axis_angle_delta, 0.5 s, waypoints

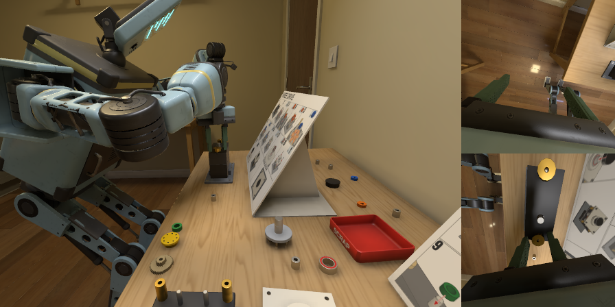R 485 -114 114, -1 0 -100, 94 33 -1, 36. L 448 363 248, 0 0 -100, 0 -100 0, 110. Base. Camera 570 -757 297, -6 95 -30, 100 5 -5

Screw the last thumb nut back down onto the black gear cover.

right position: -0.1 0.0 0.0; gripper: 2.4
base: 0.0 0.0 0.0
